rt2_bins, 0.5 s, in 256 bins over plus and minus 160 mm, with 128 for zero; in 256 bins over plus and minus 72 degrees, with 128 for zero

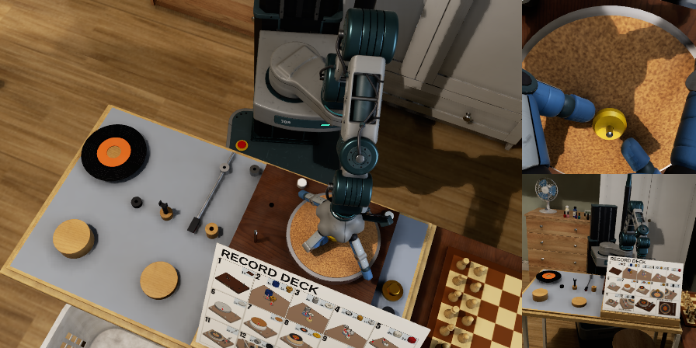R 494 112 850, 0 0 -100, 63 -78 0, 45, tips 0 -32 128, 123 0 139, 0 32 127, -123 0 139. Base. Camera 950 -46 2053, -45 -2 -89, -7 100 1

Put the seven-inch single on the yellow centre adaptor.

0 127 128 154 128 128 128 184 128 128 128 129 128 127 128 128 128 127 128 127 128 128 128
